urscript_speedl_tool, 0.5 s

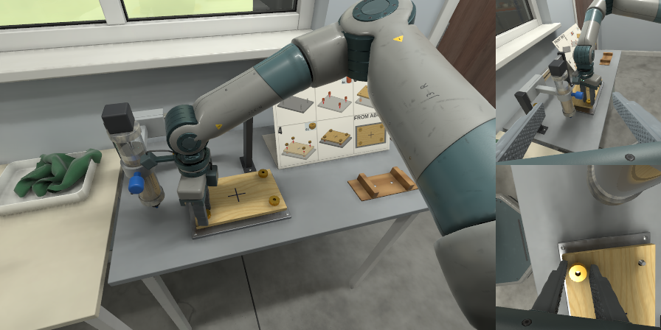R -108 517 358, 0 100 1, 2 -1 100, 36. L -384 184 181, 71 44 55, 62 0 -79, 110. Base. Head -14 44. Camera 574, 0 70 72, 100 0 0

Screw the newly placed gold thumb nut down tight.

speedl(in_tool([-0.001, 0.000, 0.000, 0.01, 0.01, -1.64]), a=5) # right
rq_move(184) # right
speedl(in_tool([0.000, 0.000, 0.000, 0.00, 0.00, 0.00]), a=5) # left
rq_move(36) # left
set_base([0.000, 0.000, 0.000])
set_head([0.00, 0.00])
